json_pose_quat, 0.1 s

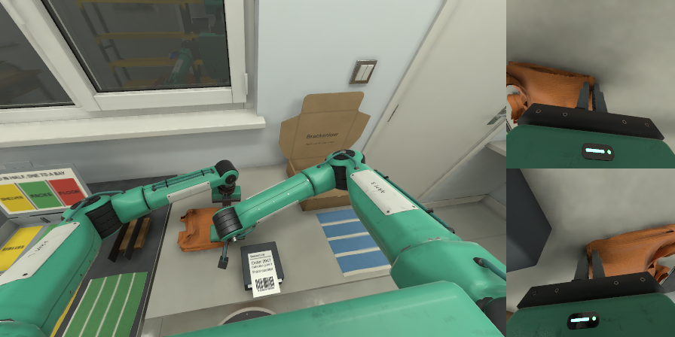R 431 40 21, 26 10 -96, 1 99 10, 7. L 558 39 20, -7 10 -99, -1 -99 -10, 7. Base. Camera 136 -13 647, 72 -11 -68, -15 -99 0
{"right": {"position": [0.431, 0.040, 0.021], "rotation": [0.131, 0.010, 0.990, 0.050], "gripper": 0.007}, "left": {"position": [0.558, 0.039, 0.020], "rotation": [0.051, -0.998, 0.002, 0.034], "gripper": 0.007}, "base": [0.000, 0.000, 0.000]}

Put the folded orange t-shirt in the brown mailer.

{"right": {"position": [0.431, 0.040, 0.019], "rotation": [0.130, 0.010, 0.990, 0.048], "gripper": 0.004}, "left": {"position": [0.557, 0.040, 0.018], "rotation": [0.050, -0.998, 0.002, 0.036], "gripper": 0.006}}
